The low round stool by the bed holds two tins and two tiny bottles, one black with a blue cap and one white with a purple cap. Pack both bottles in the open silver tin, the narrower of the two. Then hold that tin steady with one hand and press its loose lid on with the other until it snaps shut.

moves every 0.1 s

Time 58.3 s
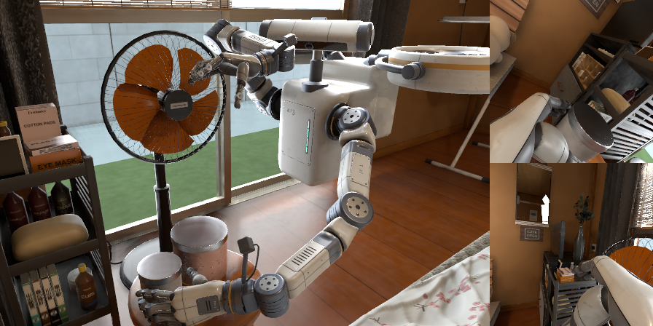C523 R483542458457564436415447504096t515488623i521603625m504606625r487607621l472604602e481517539 L462626393434527570574504567096t515511623i521394624m504396626r487395621l472396603e558602421

L521488481
L519482480
L516475482
L512467484
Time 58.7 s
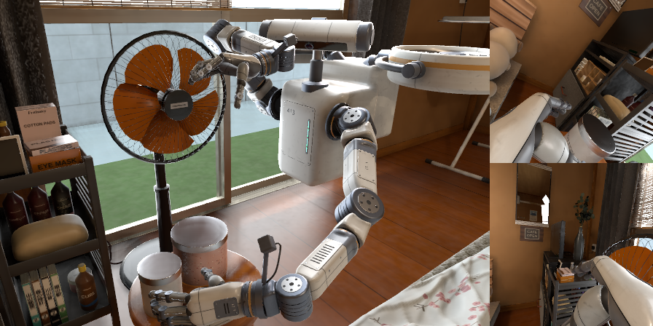C523 R483542458457564436415447504096t515488623i521603625m504606625r487607621l472604602e481517539 L470618385434527570574504567096t515511623i521396625m504396626r487395621l472396603e562598417

L507461487
L505465489
L505477491
L503488494
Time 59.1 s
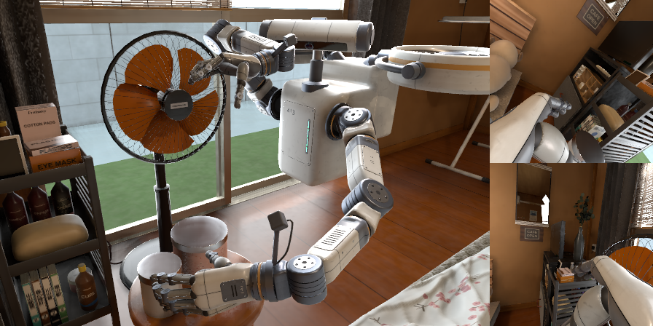C523 R483542458457564436415447504096t515488623i521603625m504606625r487607621l472604602e481517539 L473604380434527571574504567096t515511623i521396625m504396626r487395621l472396603e564591414

L501495497
hold
hold
hold
